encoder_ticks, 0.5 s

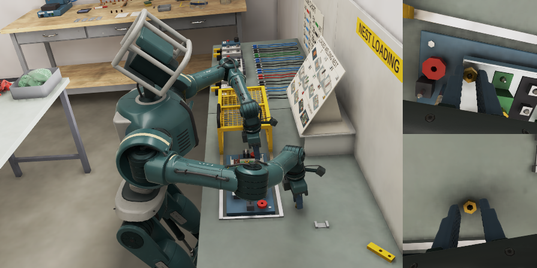R joints 89 18 -109 85 -94 67 -123, 500 -48 24, 10 3 -99, 21 -98 -1, 28. L joints 86 54 -100 129 73 -79 79, 362 187 62, 11 0 -99, 4 -100 0, 19. Torso joints 382. Base. Camera 381 -1114 986, -15 84 -52, 99 11 -11
3065,2253,811,3017,979,2815,648,28,3025,2664,907,3513,2882,1144,2944,19,382,0,0,2048

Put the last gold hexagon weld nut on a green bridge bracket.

3052,2244,805,3000,971,2807,647,32,3018,2660,888,3508,2866,1160,2948,0,383,0,0,2048
